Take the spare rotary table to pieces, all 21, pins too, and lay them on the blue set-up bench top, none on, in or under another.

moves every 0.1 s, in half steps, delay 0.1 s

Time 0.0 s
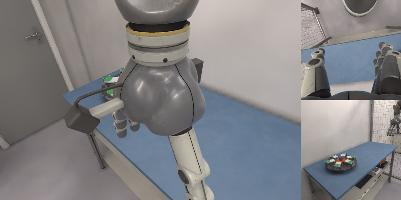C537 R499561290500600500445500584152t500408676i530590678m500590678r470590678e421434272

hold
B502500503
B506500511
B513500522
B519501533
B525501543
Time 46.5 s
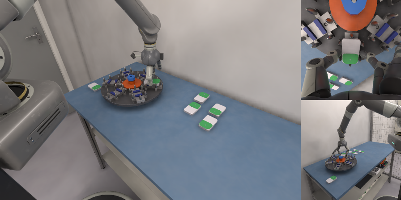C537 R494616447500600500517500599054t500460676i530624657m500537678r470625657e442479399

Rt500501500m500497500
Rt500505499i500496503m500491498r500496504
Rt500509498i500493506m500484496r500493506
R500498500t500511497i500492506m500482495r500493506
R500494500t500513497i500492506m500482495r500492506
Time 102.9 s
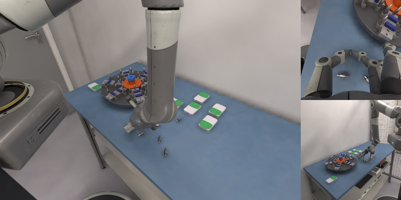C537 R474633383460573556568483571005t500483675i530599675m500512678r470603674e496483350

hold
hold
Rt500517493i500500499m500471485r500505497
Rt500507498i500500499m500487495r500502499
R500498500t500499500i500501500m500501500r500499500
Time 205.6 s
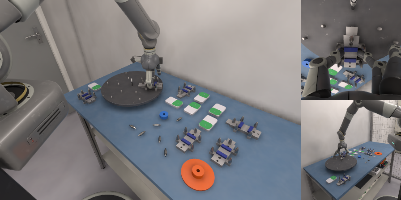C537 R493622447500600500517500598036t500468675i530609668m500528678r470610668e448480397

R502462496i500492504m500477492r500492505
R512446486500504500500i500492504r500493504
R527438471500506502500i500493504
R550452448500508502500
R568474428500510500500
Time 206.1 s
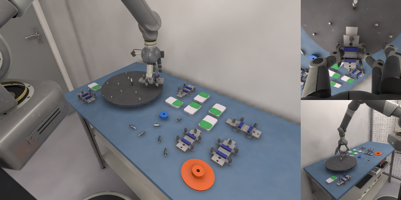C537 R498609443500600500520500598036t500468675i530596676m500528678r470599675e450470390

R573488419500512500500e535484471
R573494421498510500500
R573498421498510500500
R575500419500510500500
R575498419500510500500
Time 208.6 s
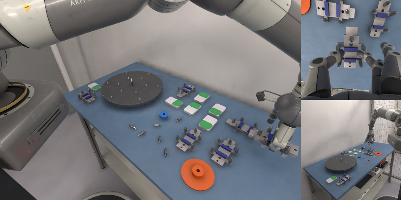C537 R597614335499600500565501576036t500468675i530595677m500528678r470599675e507504337

R510580494500508496500
R502558500
R500536500
R500518502
R498510502
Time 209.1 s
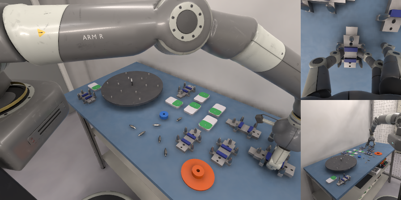C537 R600633332500600500569500572036t500468675i530595677m500528678r470599675e510522333

hold
hold
hold
hold
R500500500500500502500t500508498m500488496r500499500
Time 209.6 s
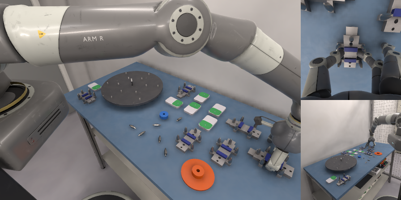C537 R599634332501600500569500572036t500468675i530595677m500528678r470599675e510522333

Rt500499500m500499500r500499500
R500498500t500498500m500501500r500501500
R500496500t500497500m500502500r500501500
R500484500t500497500m500503500
R498466500t500493500i500509496m500509500r500507496
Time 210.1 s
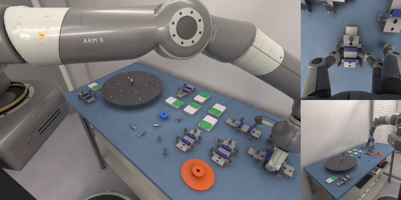C537 R599634332500600500569500572041t500466675i530595677m500530678r470599675e510523333

R498446500t500495500i500517491m500508500r500514491
R500432500i500521487m500505500r500515490
R500418500500500500500i500517488r500515490
R498410500i500511492r500513490
R498406500i500508493
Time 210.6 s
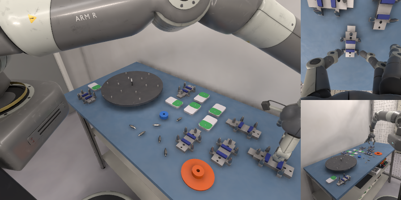C537 R600613332501600500569499572054t500460675i530619662m500538678r470619662e508505335

R500406498i500505495r500505495
R500414500i500504496
R498424500
R498440500r500501499
R500458500
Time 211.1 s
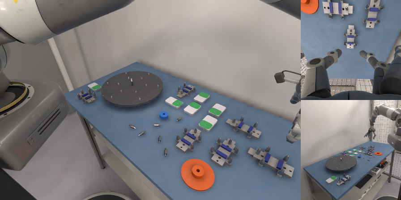C537 R599592332501600500569500572054t500460675i530624657m500538678r470624657e505494335

R500478500
hold
R500500500
hold
hold
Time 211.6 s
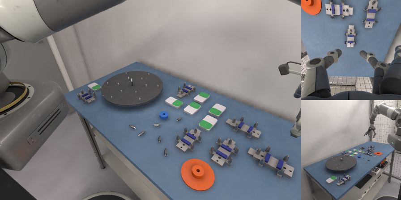C537 R599588332500600500569500572054t500460675i530624657m500538678r470624657e504492335

hold
hold
hold
hold
hold
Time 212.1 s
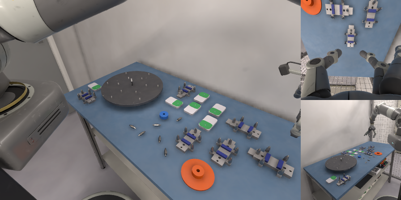C537 R599588332500600500569500572054t500460675i530624657m500538678r470624657e504492335

hold
hold
hold
hold
hold
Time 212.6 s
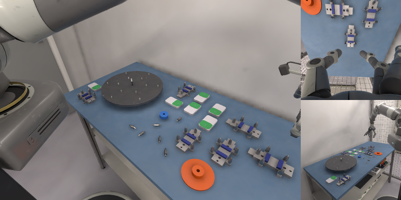C537 R599588332500600500569500572054t500460675i530624657m500538678r470624657e504492335

done
